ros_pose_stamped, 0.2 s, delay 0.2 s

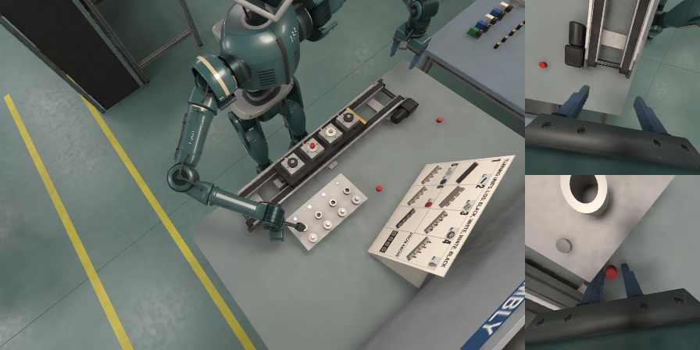R 474 -337 894, 0 0 -100, 77 -64 0, 32. L 320 430 1071, 0 0 -100, -100 0 0, 80. Base. Camera 682 -409 1943, -37 15 -92, 62 77 -13
right_pose: {position: {x: 0.4737, y: -0.3373, z: 0.8944}, orientation: {x: -0.905, y: -0.426, z: -0.002, w: 0.000}}
right_gripper: {position: 0.0320}
left_pose: {position: {x: 0.3199, y: 0.4300, z: 1.0710}, orientation: {x: -0.707, y: 0.708, z: -0.001, w: 0.001}}
left_gripper: {position: 0.0798}
base: {forward: 0.0000, left: 0.0000, turn_left: 0.000}

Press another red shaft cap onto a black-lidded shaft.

right_gripper: {position: 0.0089}
